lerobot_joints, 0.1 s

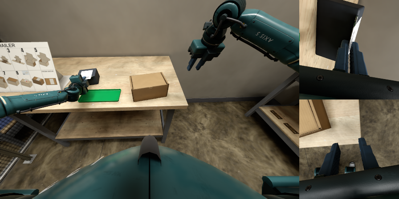R joints 94 44 -75 95 -96 94 41, 536 -206 231, 29 7 -95, 16 -99 -2, 34. L joints 78 59 -108 84 -17 -41 29, 660 432 77, 94 23 -23, 22 6 97, 5. Torso joints 339. Base. Head 0 47. Camera 109 0 467, 68 0 -73, 0 -100 0
{"right_j1.pos": 94.0, "right_j2.pos": 44.5, "right_j3.pos": -74.7, "right_j4.pos": 95.4, "right_j5.pos": -96.2, "right_j6.pos": 94.0, "right_j7.pos": 41.0, "right_grip.pos": 31, "left_j1.pos": 78.0, "left_j2.pos": 58.8, "left_j3.pos": -108.2, "left_j4.pos": 83.9, "left_j5.pos": -17.2, "left_j6.pos": -41.1, "left_j7.pos": 29.2, "left_grip.pos": 5, "t1.pos": 339.5, "forward.pos": 0.0, "left.pos": 0.0, "turn_left.pos": 0.0, "pan.pos": 0.0, "tilt.pos": 46.9}

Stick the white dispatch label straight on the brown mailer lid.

{"right_j1.pos": 94.0, "right_j2.pos": 44.3, "right_j3.pos": -74.7, "right_j4.pos": 95.1, "right_j5.pos": -96.2, "right_j6.pos": 94.0, "right_j7.pos": 40.9, "right_grip.pos": 31, "left_j1.pos": 77.9, "left_j2.pos": 58.7, "left_j3.pos": -108.2, "left_j4.pos": 83.6, "left_j5.pos": -17.2, "left_j6.pos": -40.9, "left_j7.pos": 29.3, "left_grip.pos": 0, "t1.pos": 339.4, "forward.pos": 0.2, "left.pos": 0.0, "turn_left.pos": 0.0, "pan.pos": 0.0, "tilt.pos": 46.8}
